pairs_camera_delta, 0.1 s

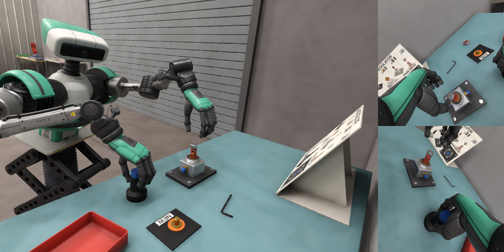R -149 149 624, -7 95 31, 100 8 -2, 28, tips 15 27 124, 21 70 125, 3 71 125, -13 65 122, -28 67 109. L 21 16 726, -7 95 31, -70 -27 67, 48, tips 15 -15 125, 21 -78 125, 4 -79 125, -12 -79 122, -27 -81 109. Camera 399, 7 -95 -31

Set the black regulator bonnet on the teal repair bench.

R: position x=+0 y=+0 z=+1 grip=-3 thumb thumb_x=+0 thumb_y=+0 thumb_z=+0 index index_x=+0 index_y=+0 index_z=+0 ring ring_x=+0 ring_y=+0 ring_z=+0 little little_x=+0 little_y=+0 little_z=+0 | L: thumb thumb_x=+0 thumb_y=+0 thumb_z=+0 index index_x=+0 index_y=+0 index_z=+0 middle middle_x=+0 middle_y=+0 middle_z=+0 ring ring_x=+0 ring_y=+0 ring_z=+0
